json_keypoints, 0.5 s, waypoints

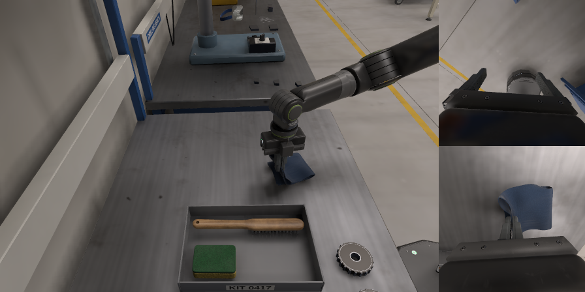R 477 -589 937, -1 0 -100, -82 57 1, 3. L 642 233 949, 0 0 -100, 0 -100 0, 110. Camera 1010 -242 1547, -50 -57 -65, -72 69 -5
{"right": {"points": [477.4, -589.5, 1056.7, 485.9, -595.8, 936.6, 467.3, -583.0, 936.8]}, "left": {"points": [642.6, 233.1, 1069.2, 642.3, 168.3, 949.1, 642.2, 298.3, 949.3]}}

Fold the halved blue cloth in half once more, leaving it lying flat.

{"right": {"points": [432.3, -556.9, 1112.4, 440.0, -562.6, 992.4, 423.6, -551.1, 992.5]}, "left": {"points": [641.6, 233.6, 1069.6, 641.3, 168.8, 949.5, 641.2, 298.8, 949.7]}}
